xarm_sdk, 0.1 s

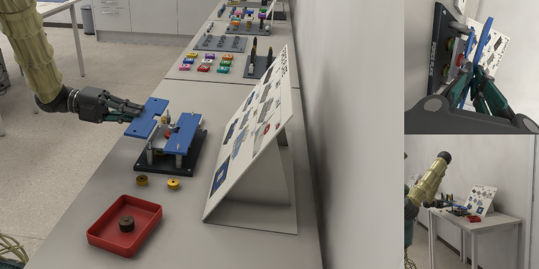R 654 95 924, 98 -17 -13, 13 -3 99, 8. Base. Camera 823 -769 1358, 1 87 -50, 100 0 1
arm.set_servo_cartesian([653.9, 95.3, 923.5, 97.7, -0.6, 80.0])
arm.set_gripper_position(57)
base.move(0.0, 0.0, 0.0)

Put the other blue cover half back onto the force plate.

arm.set_servo_cartesian([673.5, 91.1, 919.9, 90.7, -0.3, 80.0])
arm.set_gripper_position(0)
base.move(-0.1, 0.1, 0.0)
